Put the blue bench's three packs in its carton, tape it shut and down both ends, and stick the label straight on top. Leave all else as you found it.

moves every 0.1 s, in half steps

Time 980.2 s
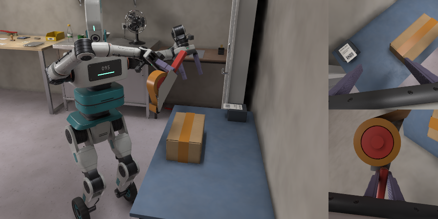C525 R511588545556512418554570547022e410566563 L544619624531589465426500433128e526604708

L499498503 B500500440
B500500448
B500500457
R501496502 L501500502 B500500467
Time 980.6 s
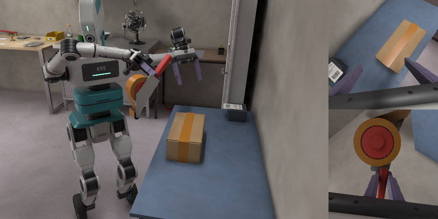C525 R493588528542512410561569538022e396566563 L538619601525589461416500446128e533604686

B500500477
R502498504 L502500504 B500500487
R503498505 B502500496
R502498504 B510500500
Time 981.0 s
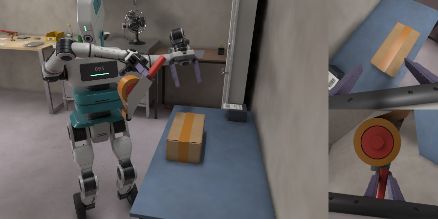C525 R487588524537512408563569535022e392566563 L535619594523588460414500450128e535604680

B522500501
B535500500
B546500500
B554500500
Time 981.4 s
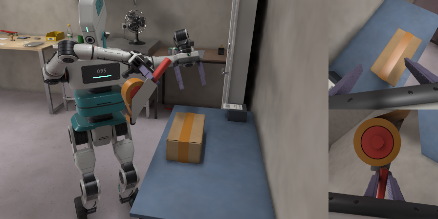C525 R493588512537512408563569535022e398566550 L541619582523588459414500450128e541604668

B559500500
B562500501
R500498500498498501500 B563500501
R500498500 B561500501
